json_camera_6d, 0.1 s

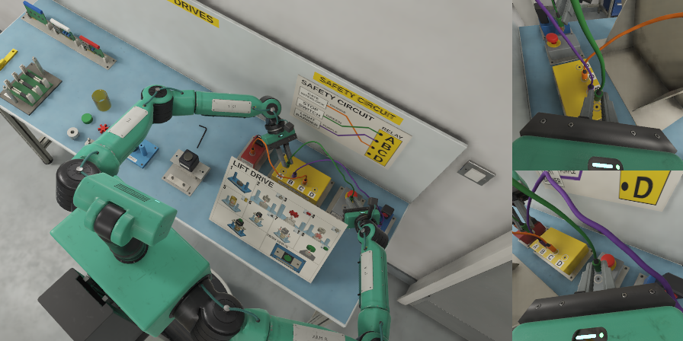R 328 105 1632, -14 -49 86, 99 -11 10, 15. L 109 -29 1678, 31 89 34, -89 40 -21, 14. Base. Camera 1637, 4 -40 -92
{"right": {"position": [0.328, 0.105, 1.632], "rotation": [-0.044, -0.867, -0.497, 0.990, -0.106, 0.098], "gripper": 0.015}, "left": {"position": [0.109, -0.029, 1.678], "rotation": [0.326, 0.238, -0.915, -0.892, 0.397, -0.215], "gripper": 0.014}, "base": [0.000, 0.000, 0.000]}

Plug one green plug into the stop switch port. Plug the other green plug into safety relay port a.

{"right": {"position": [0.327, 0.104, 1.632], "rotation": [-0.043, -0.867, -0.497, 0.990, -0.105, 0.097], "gripper": 0.000}, "left": {"position": [0.109, -0.028, 1.678], "rotation": [0.325, 0.241, -0.915, -0.892, 0.399, -0.212], "gripper": 0.000}, "base": [0.000, 0.000, 0.000]}
